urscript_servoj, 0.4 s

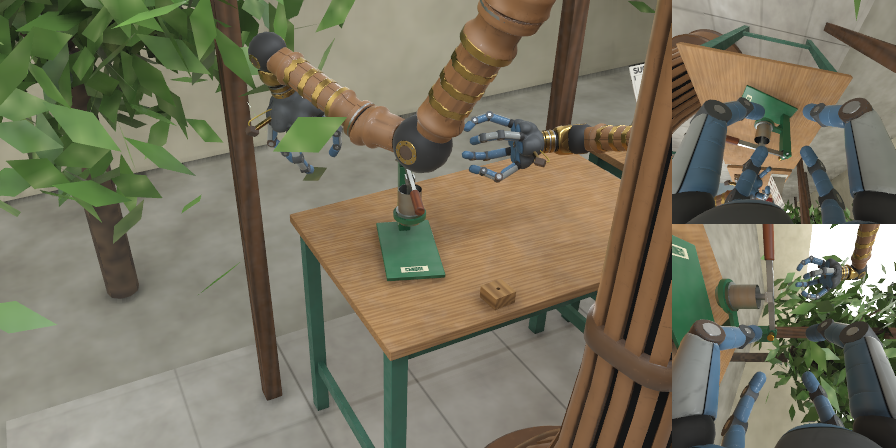R joints -62 -10 62 72 108 -67 -69, 583 -87 1045, 46 89 -2, 63 -31 71, 90, tips 0 -55 179, 55 0 179, 0 54 179, -55 0 179. L joints 21 22 -3 87 22 -112 -142, 670 337 1119, 2 -33 -95, 67 70 -23, 80, tips 0 50 179, 50 -1 179, 0 -50 179, -50 0 179. Torso joints 713. Base. Camera -641 1019 1854, 74 -41 -54, -51 -86 -4
servoj([-1.0835, -0.1788, 1.0775, 1.2633, 1.8906, -1.1695, -1.2038]) # right
rq_move(138) # right
set_thumb([0.000, -0.055, 0.179]) # right
set_index([0.055, 0.000, 0.179]) # right
set_middle([0.000, 0.054, 0.179]) # right
set_ring([-0.055, 0.000, 0.179]) # right
servoj([0.3586, 0.3856, -0.0603, 1.5187, 0.3755, -1.9597, -2.4733]) # left
rq_move(151) # left
set_thumb([0.000, 0.050, 0.179]) # left
set_index([0.050, -0.001, 0.179]) # left
set_middle([0.000, -0.050, 0.179]) # left
set_ring([-0.050, 0.000, 0.179]) # left
set_torso([0.713])
set_base([0.000, 0.000, 0.0000])

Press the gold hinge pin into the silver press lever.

servoj([-1.0050, -0.2767, 0.9563, 1.3409, 1.9841, -1.1470, -1.2063]) # right
rq_move(137) # right
set_middle([0.000, 0.055, 0.179]) # right
servoj([0.3582, 0.3864, -0.0609, 1.5172, 0.3743, -1.9582, -2.4730]) # left
rq_move(150) # left
set_thumb([0.000, 0.049, 0.179]) # left
set_ring([-0.050, 0.001, 0.179]) # left
set_base([0.000, 0.000, -0.0001])
